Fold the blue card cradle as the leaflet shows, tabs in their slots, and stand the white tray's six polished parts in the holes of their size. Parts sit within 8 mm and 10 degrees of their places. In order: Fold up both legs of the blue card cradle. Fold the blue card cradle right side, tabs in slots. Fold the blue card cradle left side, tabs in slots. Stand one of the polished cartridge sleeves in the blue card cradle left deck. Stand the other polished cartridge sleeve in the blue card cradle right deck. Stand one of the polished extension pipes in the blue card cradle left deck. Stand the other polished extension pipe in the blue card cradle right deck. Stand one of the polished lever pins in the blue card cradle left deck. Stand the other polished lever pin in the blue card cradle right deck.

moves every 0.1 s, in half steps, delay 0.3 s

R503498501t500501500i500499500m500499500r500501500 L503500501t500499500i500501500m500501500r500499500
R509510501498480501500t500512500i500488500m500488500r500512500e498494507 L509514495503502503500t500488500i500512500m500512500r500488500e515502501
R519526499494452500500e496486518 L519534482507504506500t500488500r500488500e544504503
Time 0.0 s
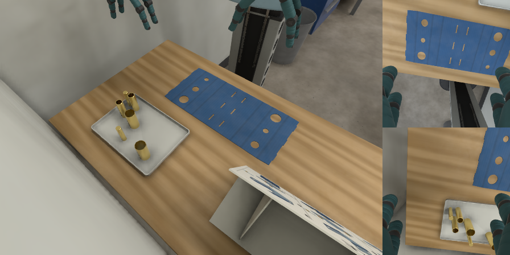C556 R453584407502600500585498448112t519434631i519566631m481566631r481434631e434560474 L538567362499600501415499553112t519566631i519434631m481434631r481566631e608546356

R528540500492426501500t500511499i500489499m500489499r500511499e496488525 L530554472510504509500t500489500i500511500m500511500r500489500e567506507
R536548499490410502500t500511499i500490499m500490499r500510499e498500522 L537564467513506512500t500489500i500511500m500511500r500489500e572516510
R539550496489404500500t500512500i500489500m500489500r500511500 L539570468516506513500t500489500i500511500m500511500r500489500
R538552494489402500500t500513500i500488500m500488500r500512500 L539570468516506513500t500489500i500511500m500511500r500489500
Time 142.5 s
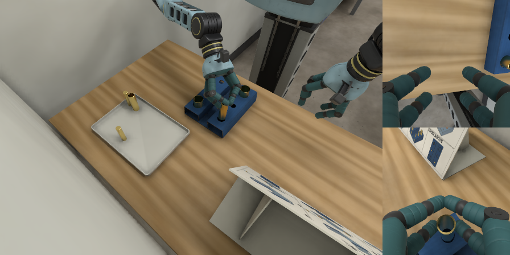C556 R523617349523561424405499470000t518493627i519504627m481517630r481483631e473590457 L578608341479596517427473563037t519527632i519474631m481474631r481526632e665558346

R496510501
R496510501
R497506503
hold
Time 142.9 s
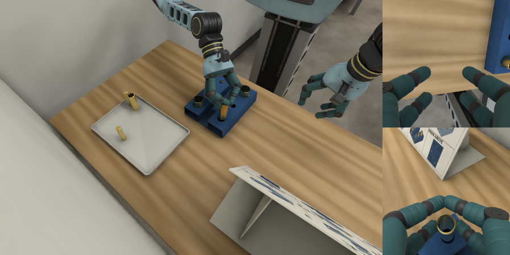C556 R523617349523561424405499470000t518493627i519504627m481517630r481483631e473590457 L578608341479596517427473563037t519527632i519474631m481474631r481526632e665558346

hold
hold
hold
hold
R500500506
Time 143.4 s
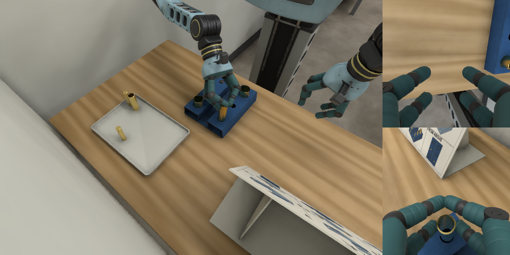C556 R522618349523561424405499470000t518493627i519504627m481517630r481483631e473591458 L578608341479596517427473563037t519527632i519474631m481474631r481526632e665558346

R500504506
R500508506
R500510504
R501512502
R501512502
R501512504
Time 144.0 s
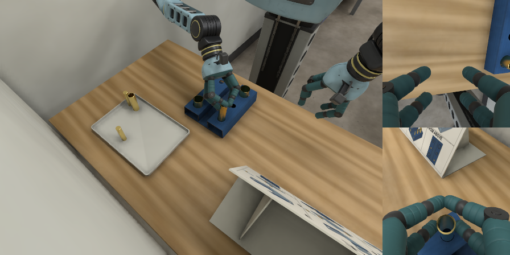C556 R522619349523561424405499470000t518493627i519504627m481517630r481483631e473591458 L578608341479596517427473563037t519527632i519474631m481474631r481526632e665558346

R501512504
R501514502
R501514502
R498514501
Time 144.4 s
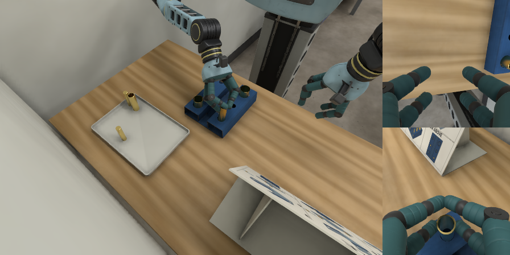C556 R522622349523561424405499470000t518493627i519504627m481517630r481483631e473592459 L578608341479596517427473563037t519527632i519474631m481474631r481526632e665558346

R498512501
R498512501
R499512503
R500514504
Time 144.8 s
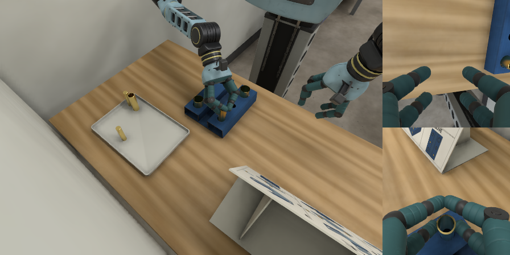C556 R522624349523561424405499470000t518493627i519504627m481517630r481483631e474593459 L578608341479596517427473563037t519527632i519474631m481474631r481526632e665558346

R501514504
R501512504
R501512502
R501510502
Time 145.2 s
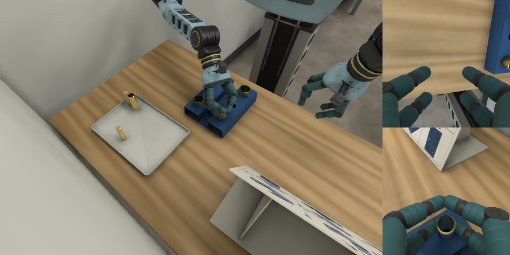C556 R522627349523561424405499470000t518493627i519504627m481517630r481483631e474594459 L578608341479596517427473563037t519527632i519474631m481474631r481526632e665558346

R501508502
hold
R501498502
hold
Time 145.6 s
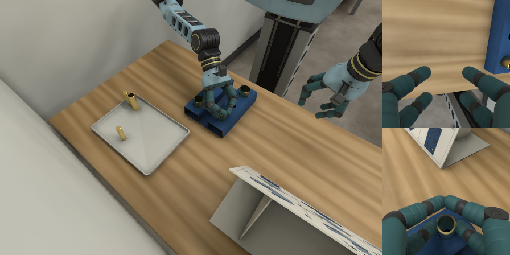C556 R522629349523561424405499470000t518493627i519504627m481517630r481483631e475595460 L578608341479596517427473563037t519527632i519474631m481474631r481526632e665558346

hold
hold
hold
hold
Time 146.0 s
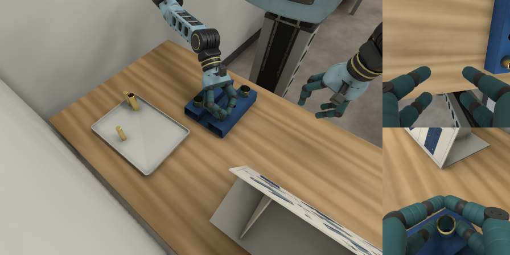C556 R522629349523561424405499470000t518493627i519504627m481517630r481483631e475595459 L578608341479596517427473563037t519527632i519474631m481474631r481526632e665558346

hold
Rt500503499i500494497m500482492r500519492
R500500504t500492502i500507502m500494497r500506497
Rt500482503i500521504m500508500r500492500
Rt500480503i500524504m500512500r500488500
Rm500513501r500487501
Rm500507501r500493501
hold
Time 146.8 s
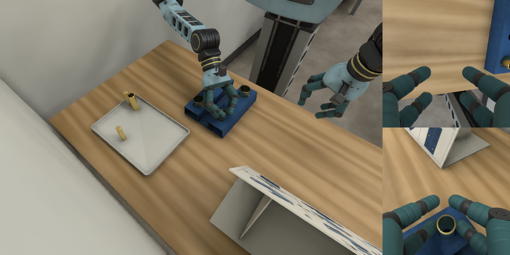C556 R522629349523561424405499470018t518481630i519515629m481520630r481480630e475595460 L578608341479596517427473563037t519527632i519474631m481474631r481526632e665558346

R501498502
R499484503
R498464501
R494446502
R491434505499500498500
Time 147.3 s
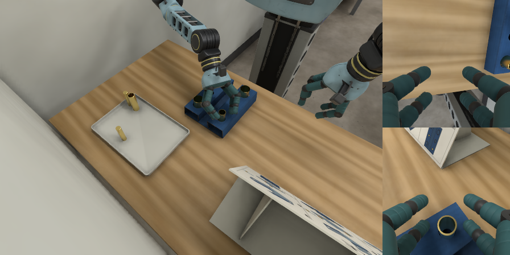C556 R522629349523561424405499470041t518471631i519528631m481530631r481471631e475595460 L578608341479596517427473563037t519527632i519474631m481474631r481526632e665558346

R473440512
R444456523499496498500
R413474530
R389486535500494500500
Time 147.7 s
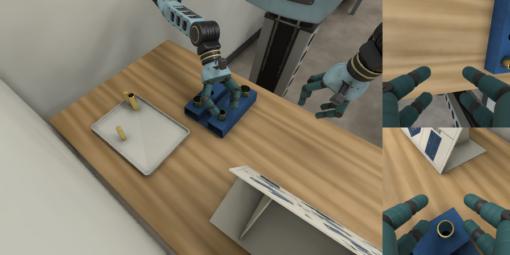C556 R521620350523561424405499470041t518471631i519529631m481530631r481471631e472591460 L579608341479596517427473563037t519527632i519474631m481474631r481526632e665558346

R375492536500494500500
R368494536500494500500
R366494537500494500500
R368492536500494500500
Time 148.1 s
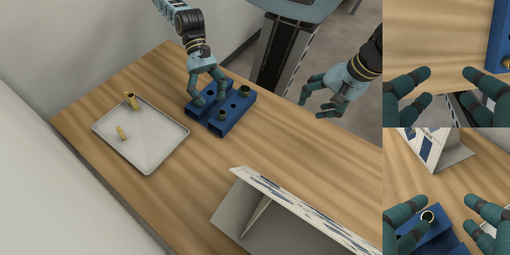C556 R509616353525561425405500468041t518471631i519529631m481530631r481471631e468585466 L578608341479596517427473563037t519527632i519474631m481474631r481526632e665558346

R368492536500494500500
R371492537500492500500
R371494537
R371494537500494500500
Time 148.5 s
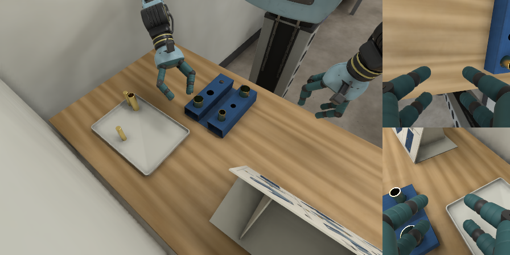C556 R486615359528561426407500465041t518471631i519529631m481530631r481471631e465580476 L578608341479596517427473563037t519527632i519474631m481474631r481526632e665558346

R376500535500494500500
R387510533500494500500
R412528528
R445548518499498503500
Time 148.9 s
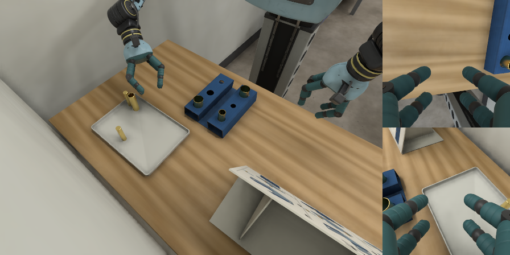C556 R464614365531561427408500461041t518471631i519529631m481530631r481471631e465578478 L578608341479596517427473563037t519527632i519474631m481474631r481526632e665558346

R476548509
R492532503501500502500
R501512502
hold
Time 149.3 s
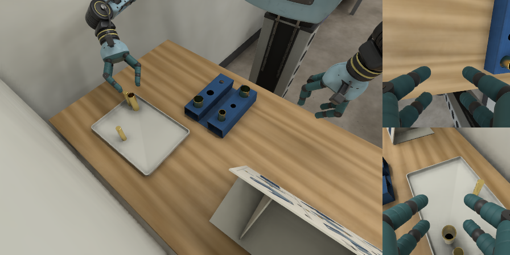C556 R447618369534560428409500458041t518471631i519529631m481530631r481471631e465580475 L578608341479596517427473563037t519527632i519474631m481474631r481526632e665558346

hold
hold
hold
hold
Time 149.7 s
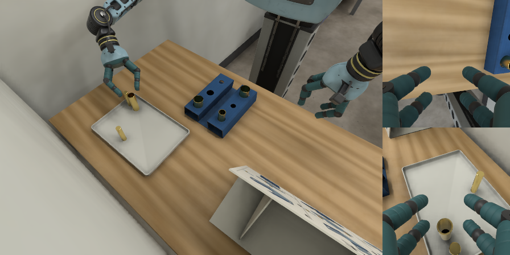C556 R446622370534561428409500458041t518471631i519529631m481530631r481471631e466581474 L578608341479596517427473563037t519527632i519474631m481474631r481526632e665558346

R503500501
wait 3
R506510498
R509522495
R508534497
R504534500
R503524501
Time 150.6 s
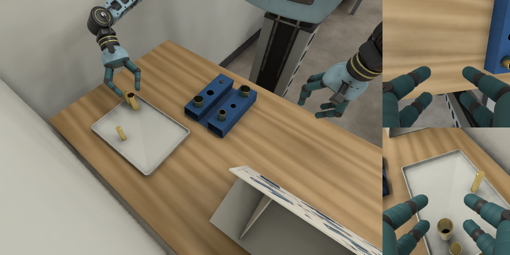C556 R446622369533561428409500458041t518471631i519529631m481530631r481471631e466581474 L578608341479596517427473563037t519527632i519474631m481474631r481526632e665558346

hold
hold
R501500502
hold
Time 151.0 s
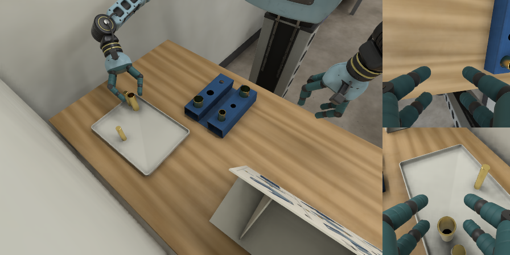C556 R447628369534561428409500458041t518471631i519529631m481530631r481471631e467584473 L578608341479596517427473563037t519527632i519474631m481474631r481526632e665558346

hold
hold
R500498504
hold
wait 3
